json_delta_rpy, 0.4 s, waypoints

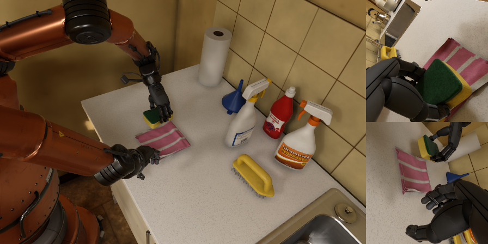R 487 106 101, 18 7 -98, 9 99 9, 40, tips 13 13 105, 18 65 105, 3 65 105, -11 66 102. L 453 345 76, 2 -2 -100, -75 66 -2, 48, tips 14 -9 105, 18 -69 106, 3 -69 105, -11 -66 103. Camera 631 -305 768, -9 68 -73, 97 22 8

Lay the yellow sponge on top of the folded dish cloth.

{"right": {"position": {"x": 0.0, "y": -0.1, "z": 0.0}, "grip": 0.50, "thumb": {"thumb_x": 0.1, "thumb_y": -0.2, "thumb_z": -0.1}, "index": {"index_x": -0.1, "index_y": -0.1, "index_z": 0.0}, "middle": {"middle_x": 0.0, "middle_y": -0.5, "middle_z": 0.0}, "ring": {"ring_x": 0.0, "ring_y": -0.4, "ring_z": 0.0}}, "left": {"position": {"x": 32.2, "y": -54.7, "z": -31.4}, "rotation": {"roll": -0.1, "pitch": 0.0, "yaw": -1.2}, "grip": 0.40, "thumb": {"thumb_x": -0.7, "thumb_y": -6.3, "thumb_z": -0.2}, "index": {"index_x": 0.0, "index_y": 2.3, "index_z": -0.1}, "middle": {"middle_x": 0.1, "middle_y": 0.8, "middle_z": -0.1}, "ring": {"ring_x": 0.2, "ring_y": 2.3, "ring_z": -0.5}}}
